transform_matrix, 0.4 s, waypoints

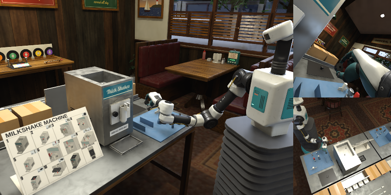R 468 -528 203, 13 -76 -64, 7 -64 77, 14, tips 16 26 124, 20 66 126, 7 45 63, -10 43 56, -22 42 51. Base. Camera 901 741 759, -29 -88 -36, -95 30 3
matrix: 0.990 0.069 0.125 0.468 0.140 -0.636 -0.759 -0.528 0.027 0.768 -0.639 0.203; gripper: 0.014; thumb: 0.016 0.026 0.124; index: 0.020 0.066 0.126; middle: 0.007 0.045 0.063; ring: -0.010 0.043 0.056; little: -0.022 0.042 0.051
base: 0.000 0.000 0.000

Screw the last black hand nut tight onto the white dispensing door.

matrix: 0.945 0.231 0.232 0.504 0.309 -0.391 -0.867 -0.485 -0.110 0.891 -0.441 0.222; gripper: 0.000; thumb: 0.021 0.055 0.114; index: 0.020 0.038 0.114; middle: 0.007 0.044 0.063; little: -0.021 0.042 0.051
